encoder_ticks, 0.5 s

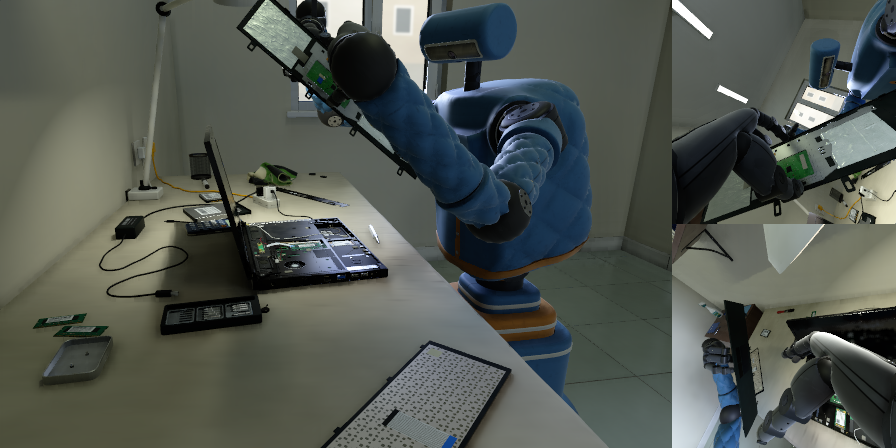R joints 105 1 -40 80 84 -84 92, 523 140 408, -48 78 -40, 85 32 -41, 96, tips 17 -13 122, 29 101 125, 6 107 125, -13 40 67. L joints 74 49 -4 74 146 -97 -72, 520 343 366, 22 -88 -42, 42 48 -77, 40, tips 16 -8 124, 27 -84 125, 6 -45 64, -14 -43 57. Torso joints 180. Camera 651 1072 350, -16 -94 -29, -99 16 0
3242,2061,1596,2963,3009,1093,3094,96,17,-13,122,29,101,125,6,107,125,-13,40,67,2885,2602,2003,2892,3713,946,1232,40,16,-8,124,27,-84,125,6,-45,64,-14,-43,57,180

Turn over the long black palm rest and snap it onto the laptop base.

3189,2057,1600,3013,2963,1157,3260,96,17,-13,122,29,106,123,6,107,124,-13,40,67,2916,2435,2054,2891,3703,1026,1197,25,18,-25,122,26,-68,124,6,-45,64,-13,-43,57,181
